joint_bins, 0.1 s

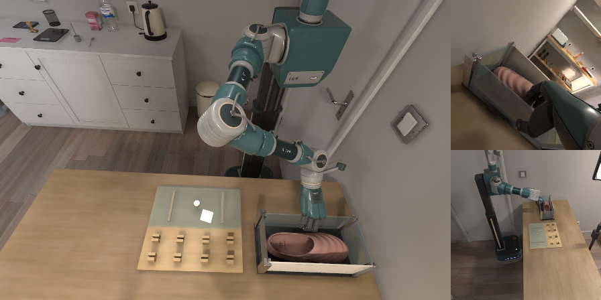R joints 83 29 -118 111 28 -70 107, 506 -20 109, 5 -1 -100, 100 -2 5, 38, tips 15 20 124, 21 73 125, 4 73 125, -13 73 122, -27 75 110. Torso joints 796. Base. Camera 738 -377 802, -62 13 -77, 14 99 5

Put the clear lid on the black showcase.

131 129 130 131 132 126 126 101 128 128 128 128 128 128 128 128 128 128 128 128 128 128 128 128 128 128 128
